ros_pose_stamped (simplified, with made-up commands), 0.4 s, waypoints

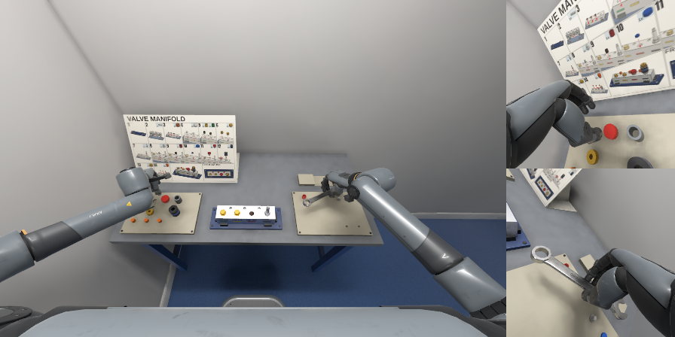R 526 -310 94, -2 1 -100, 90 43 -2, 15, tips 17 32 123, 25 63 125, 6 64 124, -14 43 56. L 543 395 101, 1 0 -100, -86 -50 -1, 38, tips 16 -19 123, 26 -74 125, 6 -74 125, -13 -41 66. Base. Head 0 52. Camera 127 0 751, 62 0 -78, 0 -100 0
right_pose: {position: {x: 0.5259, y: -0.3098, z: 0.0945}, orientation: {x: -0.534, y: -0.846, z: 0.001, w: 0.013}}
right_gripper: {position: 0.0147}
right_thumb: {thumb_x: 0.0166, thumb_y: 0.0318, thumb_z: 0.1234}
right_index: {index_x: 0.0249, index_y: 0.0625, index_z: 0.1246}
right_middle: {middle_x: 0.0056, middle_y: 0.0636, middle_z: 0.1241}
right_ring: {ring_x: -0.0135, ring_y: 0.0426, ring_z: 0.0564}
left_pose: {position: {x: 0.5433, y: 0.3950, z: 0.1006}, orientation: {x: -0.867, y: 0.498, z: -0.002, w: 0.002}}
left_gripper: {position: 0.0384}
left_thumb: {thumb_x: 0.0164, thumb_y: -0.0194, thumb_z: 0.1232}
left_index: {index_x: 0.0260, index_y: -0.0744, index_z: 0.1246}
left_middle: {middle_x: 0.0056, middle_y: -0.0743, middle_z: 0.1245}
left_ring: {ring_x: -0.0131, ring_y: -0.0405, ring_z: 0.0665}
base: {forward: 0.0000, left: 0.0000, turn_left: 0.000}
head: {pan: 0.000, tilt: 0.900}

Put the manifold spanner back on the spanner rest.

right_pose: {position: {x: 0.6329, y: -0.3444, z: 0.0777}, orientation: {x: -0.701, y: -0.713, z: 0.002, w: 0.008}}
right_gripper: {position: 0.0002}
right_thumb: {thumb_x: 0.0192, thumb_y: 0.0498, thumb_z: 0.1175}
right_index: {index_x: 0.0239, index_y: 0.0516, index_z: 0.1210}
right_middle: {middle_x: 0.0056, middle_y: 0.0567, middle_z: 0.1214}
right_ring: {ring_x: -0.0134, ring_y: 0.0422, ring_z: 0.0567}
left_pose: {position: {x: 0.5422, y: 0.3949, z: 0.1008}, orientation: {x: -0.867, y: 0.498, z: -0.003, w: 0.003}}
left_gripper: {position: 0.0388}
left_thumb: {thumb_x: 0.0165, thumb_y: -0.0192, thumb_z: 0.1232}
left_index: {index_x: 0.0265, index_y: -0.0749, index_z: 0.1246}
left_ring: {ring_x: -0.0132, ring_y: -0.0407, ring_z: 0.0666}
base: {forward: 0.0001, left: 0.0000, turn_left: 0.000}
head: {pan: 0.002, tilt: 0.900}
